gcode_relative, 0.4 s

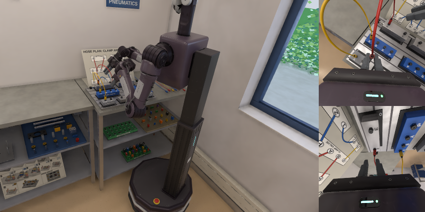R 642 15 996, 35 52 -78, -89 43 -11, 22. L 460 117 992, 57 9 -82, 17 -99 0, 12. Base. Camera -458 1032 1612, 43 -75 -51, -82 -56 14

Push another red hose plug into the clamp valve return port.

T1 G91 G1 X-1.5 Y-43.2 Z18.5 A-2.4 B-13.8 C8.4 S21.6
T2 G91 G1 X3.6 Y-0.4 Z-0.8 A0.0 B0.0 C0.2 S0.0
